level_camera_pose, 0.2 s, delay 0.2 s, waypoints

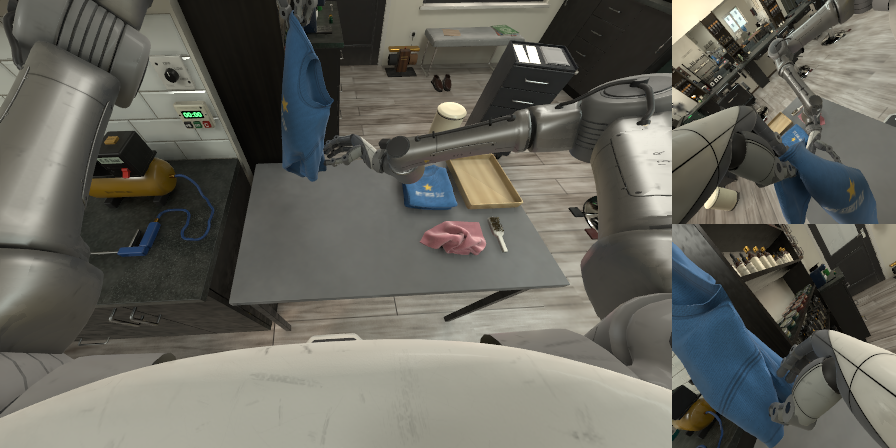R -24 448 527, -95 31 -5, -5 0 100, 37, tips 14 24 134, 25 77 135, 7 77 135, -12 77 131. L -81 158 570, 0 100 0, -98 0 21, 0, tips 17 -44 135, 24 -56 136, 8 -55 136, -11 -52 132. Base. Camera 681, 0 84 54, 100 0 0
R494612382405531495495500600037t500500500i500500500m500500500r500500500 L480540392500600500402500521000t500500500i500500500m500500500r500500500 B500500500

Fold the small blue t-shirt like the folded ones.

R488614381405531495495500600036 L480539392t503474490i498516494m498508496r500499500 B500501500
